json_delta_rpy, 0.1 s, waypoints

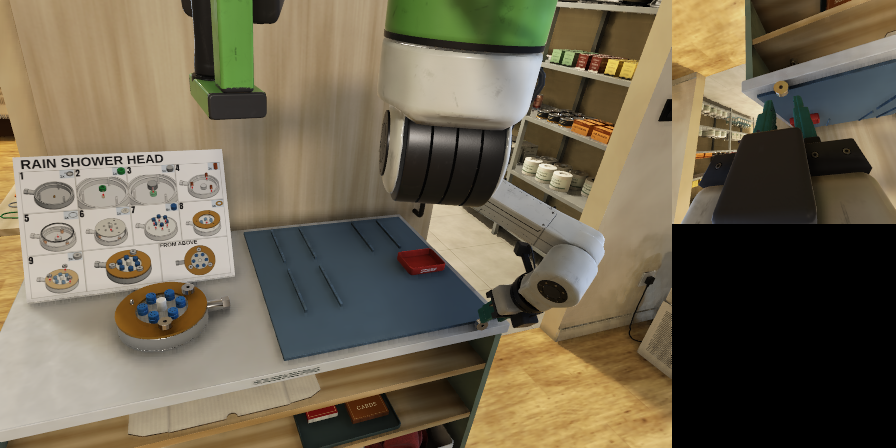R 468 -330 913, 56 -14 -81, 25 97 0, 27. Base. Camera -5 287 1463, 78 -41 -47, -43 -90 7

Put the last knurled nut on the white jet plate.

{"arm": {"position": {"x": -1.4, "y": -2.1, "z": -7.7}, "rotation": {"roll": -0.2, "pitch": 0.2, "yaw": -0.1}, "grip": 0.28}, "base": {"forward": -0.6, "left": -0.3, "turn_left": 0.0}}
